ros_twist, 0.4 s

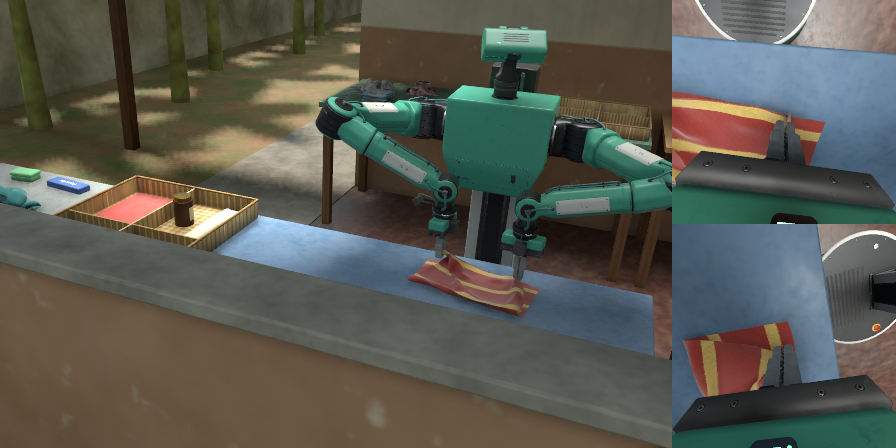R 404 -77 36, 0 0 -100, -99 10 0, 2. L 429 158 33, 0 0 -100, 10 99 0, 3. Base. Camera 2111 305 903, -84 -35 -41, -40 92 2

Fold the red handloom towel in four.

right_twist: {linear: {x: 0.012, y: 0.040, z: 0.022}, angular: {x: 0.00, y: 0.00, z: 0.00}}
right_gripper: {position: 0.003}
left_twist: {linear: {x: 0.009, y: 0.042, z: 0.023}, angular: {x: -0.01, y: 0.00, z: -0.02}}
left_gripper: {position: 0.003}
cmd_vel: {linear: {x: 0.000, y: 0.000}, angular: {z: 0.000}}
